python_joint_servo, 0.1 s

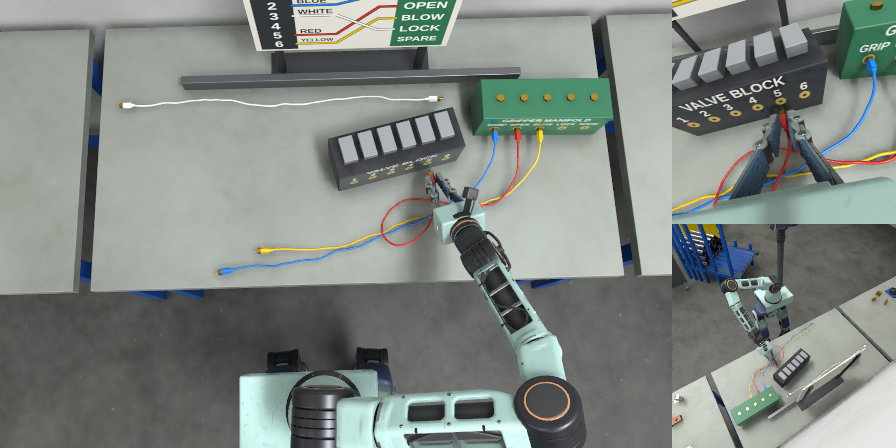R joints 93 64 53 117 -107 -3 -152, 512 -269 67, 75 17 -64, 22 -98 0, 14. Torso joints 425. Base. Camera 153 -28 1352, 20 -1 -98, -3 -100 0
arm.servo_j([1.626, 1.118, 0.930, 2.046, -1.876, -0.054, -2.660])
arm.gripper.move(0.014)
torso.move(0.425)
base.move(0.000, 0.000, 0.000)

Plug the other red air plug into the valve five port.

arm.servo_j([1.620, 1.123, 0.934, 2.041, -1.874, -0.047, -2.660])
arm.gripper.move(0.000)
